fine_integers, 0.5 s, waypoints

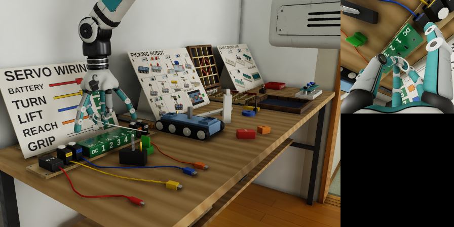R 663 265 93, -1 -2 -100, 100 2 -1, 6, tips 0 -11 145, 89 -29 145, 8 14 147, -5 4 143, -90 -29 145. Base. Camera -129 661 342, 75 -61 -26, -63 -77 0
66265,26504,9295,21998,22363,-372,567,0,-1078,14537,8923,-2881,14501,785,1376,14715,-463,364,14272,-8974,-2922,14463,0,0,0

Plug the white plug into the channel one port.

66020,29221,7781,22524,21796,-456,652,0,1183,12781,8841,-2880,14500,-661,-864,12971,576,-784,13129,-8879,-2923,14560,1,-10,-3
